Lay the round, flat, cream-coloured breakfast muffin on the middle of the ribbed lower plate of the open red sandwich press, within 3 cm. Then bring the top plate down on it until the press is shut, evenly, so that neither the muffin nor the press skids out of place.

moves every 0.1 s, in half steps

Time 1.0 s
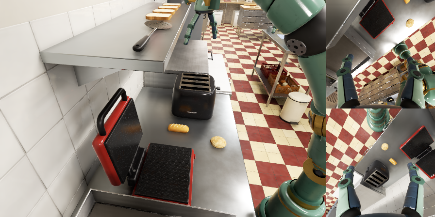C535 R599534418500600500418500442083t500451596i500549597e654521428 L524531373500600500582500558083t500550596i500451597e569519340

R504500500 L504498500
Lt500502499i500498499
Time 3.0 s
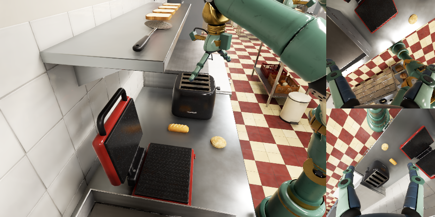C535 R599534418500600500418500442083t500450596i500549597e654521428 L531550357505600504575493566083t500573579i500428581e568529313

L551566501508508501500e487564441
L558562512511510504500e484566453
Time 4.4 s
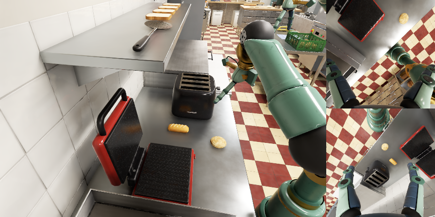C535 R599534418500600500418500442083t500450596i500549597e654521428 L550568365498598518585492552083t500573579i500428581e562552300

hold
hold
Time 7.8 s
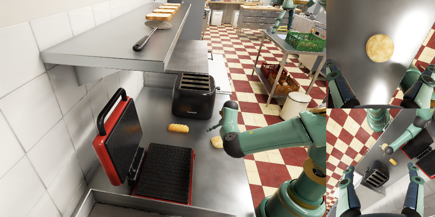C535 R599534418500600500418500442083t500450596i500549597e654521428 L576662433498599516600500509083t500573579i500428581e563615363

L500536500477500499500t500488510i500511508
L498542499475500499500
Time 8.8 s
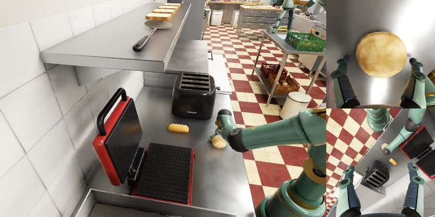C535 R599534418500600500418500442083t500450596i500549597e654521428 L575679433500600500600500509083t500554594i500447594e571617372

Lt500494502i500507503
Lt500489503i500509503
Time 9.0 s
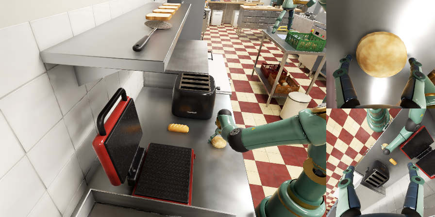C535 R599534418500600500418500442083t500450596i500549597e654521428 L575678433500600500600500509083t500550595i500451596e571617372

Lt500489502i500514502
Lt500492501i500506501
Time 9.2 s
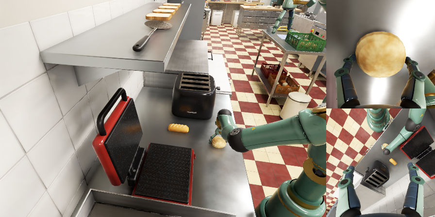C535 R599534418500600500418500442083t500450596i500549597e654521428 L575678433500600500600500509074t500543597i500458597e571617372

Lt500493500i500505500
Lt500499500i500504500
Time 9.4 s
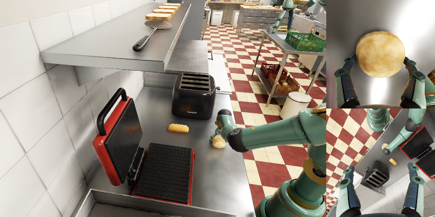C535 R599534418500600500418500442083t500450596i500549597e654521428 L575678433500600500600500509070t500540597i500459597e571617372

Lt500499500
Lt500499500i500504500
Lt500496500
Lt500498500i500504500
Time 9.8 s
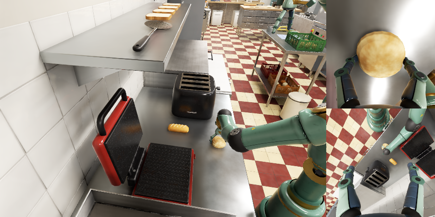C535 R599534418500600500418500442083t500450596i500549597e654521428 L575678433500600500600500509067t500539596i500462597e571617372

L503494499t500496501i500508501
L501470498t500496501
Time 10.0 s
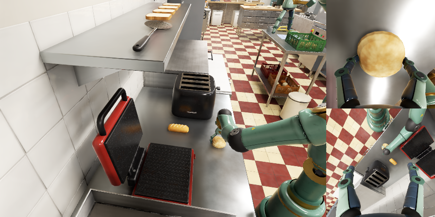C535 R599534418500600500418500442083t500450596i500549597e654521428 L575678433500600500600500509063t500538597i500464597e571617372

L500442496i500507500
L495422491t500496500i500506500
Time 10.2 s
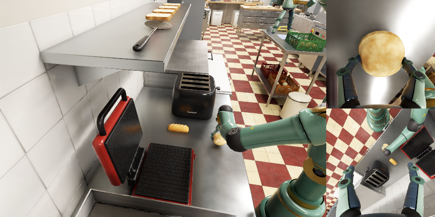C535 R599534418500600500418500442083t500450596i500549597e654521428 L575670432500600500600500509059t500537597i500467597e568616371

L488412487t500496500
L484418485
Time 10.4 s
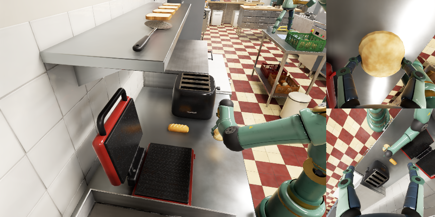C535 R599534418500600500418500442083t500450596i500549597e654521428 L573661431500600501600500509057t500536597i500468597e564613369

L486436486
L493464491i500503500
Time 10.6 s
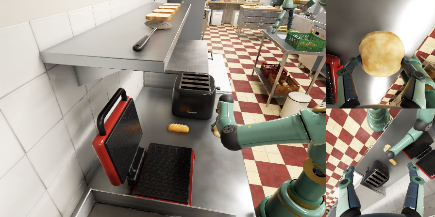C535 R599534418500600500418500442083t500450596i500549597e654521428 L571655429500600501600500509057t500535597i500468597e561610367

Li500502500
Lt500499500
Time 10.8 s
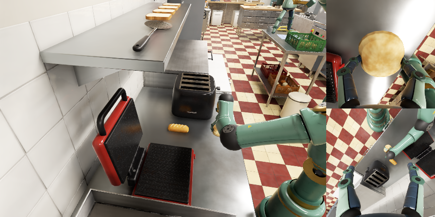C535 R599534418500600500418500442083t500450596i500549597e654521428 L571655429500600500600500509057t500535597i500468597e561610367

hold
L503498499i500501500
hold
L489498489
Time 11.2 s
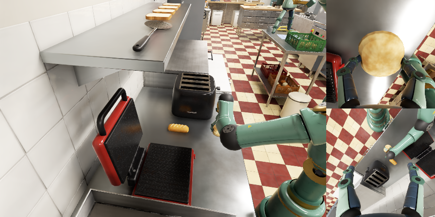C535 R599534418500600500418500442083t500450596i500549597e654521428 L571655429500600500600500509058t500536597i500467597e561610367

L464498471
L440496455499502502500
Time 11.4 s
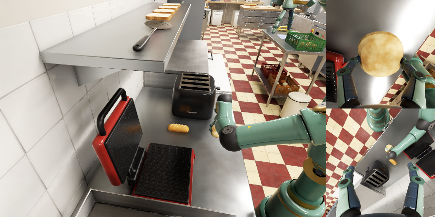C535 R599534418500600500418500442083t500450596i500549597e654521428 L567655427500600500600500509058t500536597i500467597e559609364

L426496443e472488444
L417496437500504500500e474486440
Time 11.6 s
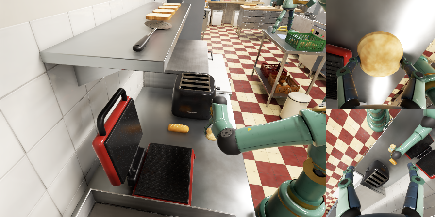C535 R599534418500600500418500442083t500450596i500549597e654521428 L559655421499600500600501508058t500536597i500467597e556607358

L416496435
L416494435500504500500
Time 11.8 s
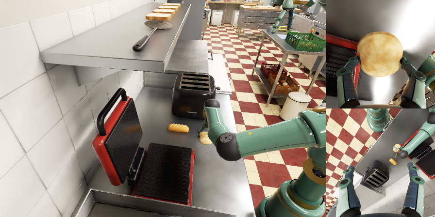C535 R599534418500600500418500442083t500450596i500549597e654521428 L550654414500600500600500507058t500536597i500467597e553605351

L416494435
L415496437500502500500
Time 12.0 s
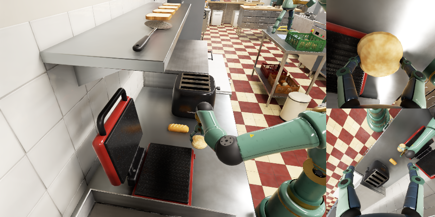C535 R599534418500600500418500442083t500450596i500549597e654521428 L541654407500600500600500505058t500536597i500467597e551602345

L417496437500504500500
L415494437
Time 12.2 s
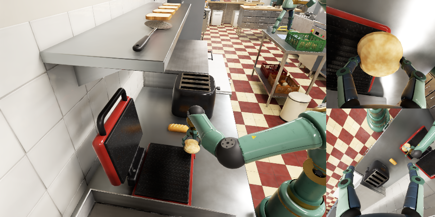C535 R599534418500600500418500442083t500450596i500549597e654521428 L531654401500600500600500504058t500536597i500467597e550600341

L416494435499504502500
L417496437
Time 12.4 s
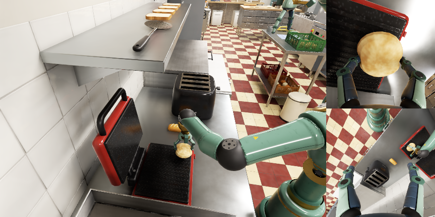C535 R599534418500600500418500442083t500450596i500549597e654521428 L524654395500600500600500503058t500536597i500467597e549598337

L419498438500504500500
L431508447
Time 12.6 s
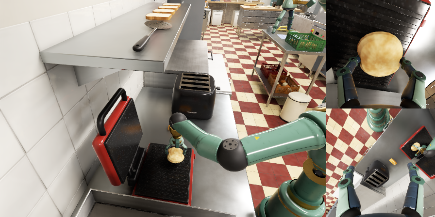C535 R599534418500600500418500442083t500450596i500549597e654521428 L513654387500600500600500502058t500536597i500467597e548596336

L453530462
L475542477
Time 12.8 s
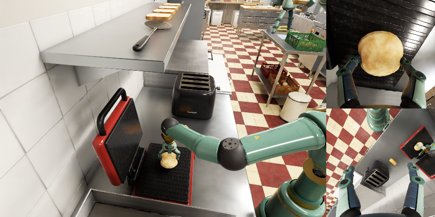C535 R599534418500600500418500442083t500450596i500549597e654521428 L507657383500600500600500501058t500536597i500467597e548597337

L491540490
L501528496t500501500i500499500
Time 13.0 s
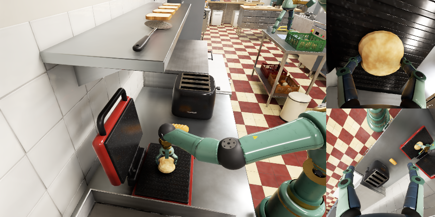C535 R599534418500600500418500442083t500450596i500549597e654521428 L505661381500600500600500501058t500536597i500467597e549599340

Lt500509500i500490500
Lt500518497i500480497
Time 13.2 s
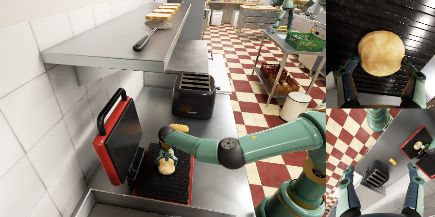C535 R599534418500600500418500442083t500450596i500549597e654521428 L505663381500600500600500501064t500539597i500464597e549599340

Lt500517496i500480496
Lt500512496
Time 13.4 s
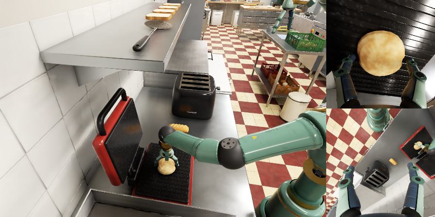C535 R599534418500600500418500442083t500450596i500549597e654521428 L505663381500600500600500501083t500551595i500450596e549599340

Li500493497
hold
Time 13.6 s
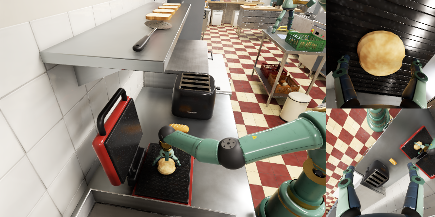C535 R599534418500600500418500442083t500450596i500549597e654521428 L505663381500600500600500501083t500556593i500445594e549599340

Li500499499
hold
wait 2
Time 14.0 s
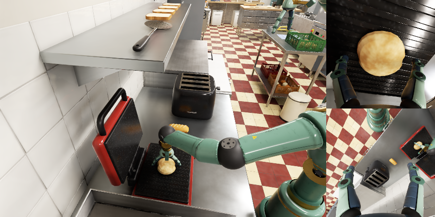C535 R599534418500600500418500442083t500450596i500549597e654521428 L505663381500600500600500501083t500557593i500444593e549599340

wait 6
L504496500
hold
L504498500
L504498500
L504492500
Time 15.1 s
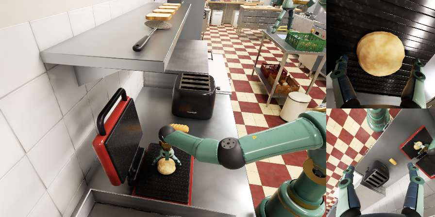C535 R599534418500600500418500442083t500450596i500549597e654521428 L505663382500600500600500501083t500557593i500444593e549599340

L503460499501502503500
L500428500502502507500
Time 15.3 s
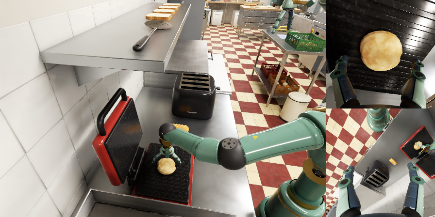C535 R599534418500600500418500442083t500450596i500549597e654521428 L505658382499600501600501500083t500557593i500444593e549598339

L496410500500502515500
L491406501501502526500t500492504i500505503
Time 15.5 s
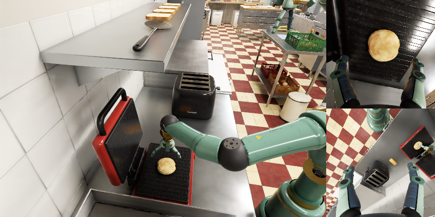C535 R599534418500600500418500442083t500450596i500549597e654521428 L504648382492600501600508500083t500557593i500444593e548594334

L489416502502502533500t500486504i500511504
L486428503501504535500t500487503i500511504
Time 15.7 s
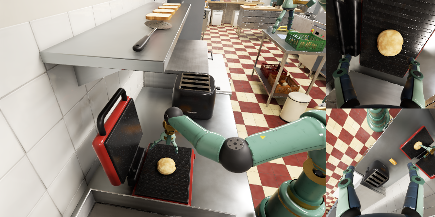C535 R599534418500600500418500442083t500450596i500549597e654521428 L502640382479598502598521499083t500547597i500450596e547590330

L483432504501504535500t500492501i500510502
L483434504503504536500t500497500i500514501
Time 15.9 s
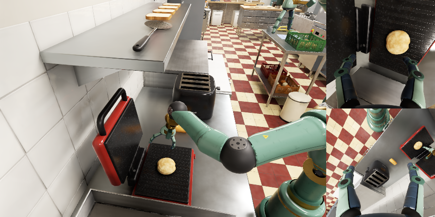C535 R599534418500600500418500442083t500450596i500549597e654521428 L500633383467594503594533497075t500542597i500456597e547587328

L486434503503504536500i500512500
L486434503501504535500t500493500i500511500
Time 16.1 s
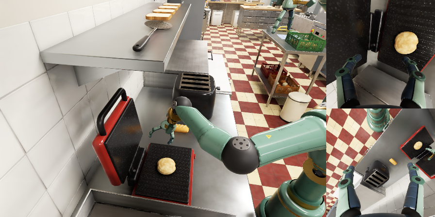C535 R599534418500600500418500442083t500450596i500549597e654521428 L497626383455589504589546496066t500541597i500465597e547585326

L484434502501504535500t500492500i500505500
L481434503502504537500t500492500i500505500
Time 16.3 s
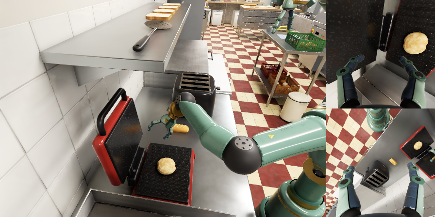C535 R599534418500600500418500442083t500450596i500549597e654521428 L495619384443582505582557495056t500535597i500468597e547583324

L477434504502504537500t500493500i500504500
L470432505501504535500t500497500i500506500
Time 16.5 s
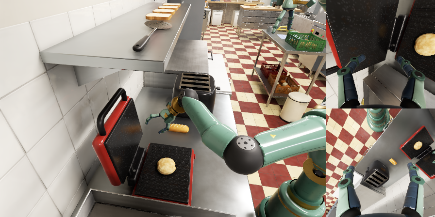C535 R599534418500600500418500442083t500450596i500549597e654521428 L492612384433574507574568495050t500531597i500471597e547582323

L458428507501504535500t500487499i500525494
L447428509503504536500t500499500i500501500
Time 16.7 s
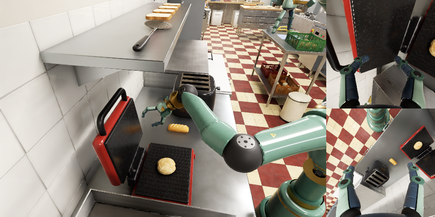C535 R599534418500600500418500442083t500450596i500549597e654521428 L486604385424564508564576494032t500526597i500482595e547581324

L442428512503504536500t500500499
L440430511501504535500t500503500
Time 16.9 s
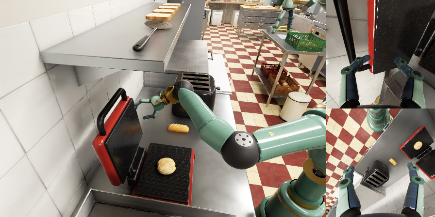C535 R599534418500600500418500442083t500450596i500549597e654521428 L479596386416554510554584494041t500528596i500476597e546581326

L447438509501502530500
L457448507501502524500
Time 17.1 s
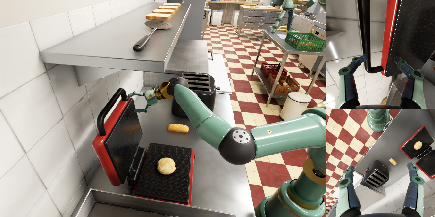C535 R599534418500600500418500442083t500450596i500549597e654521428 L473590387411545511545589494044t500528597i500473597e545581329

L467460507501502520500
L477470504500502515500
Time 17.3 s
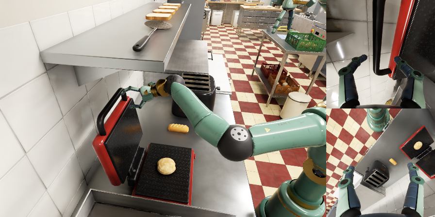C535 R599534418500600500418500442083t500450596i500549597e654521428 L470586388409539512539592494044t500528597i500473597e545581331

L491482501
hold
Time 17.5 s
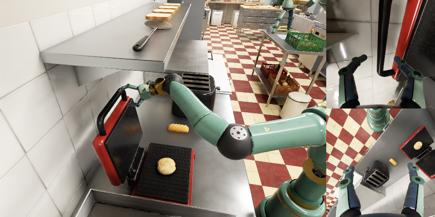C535 R599534418500600500418500442083t500450596i500549597e654521428 L468585388408537512537593494044t500528597i500473597e545581332

L504498500
hold
L500500500
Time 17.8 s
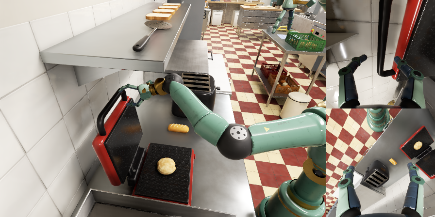C535 R599534418500600500418500442083t500450596i500549597e654521428 L468585388408537512537593494044t500528597i500473597e545581332

L482508502
L462516504
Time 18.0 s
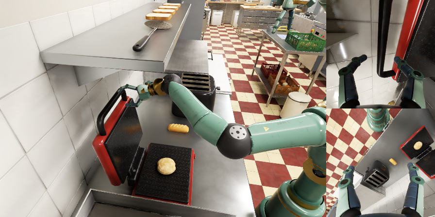C535 R599534418500600500418500442083t500450596i500549597e654521428 L467586389408537512537593494044t500528597i500473597e545581334

L451518504
L451518504
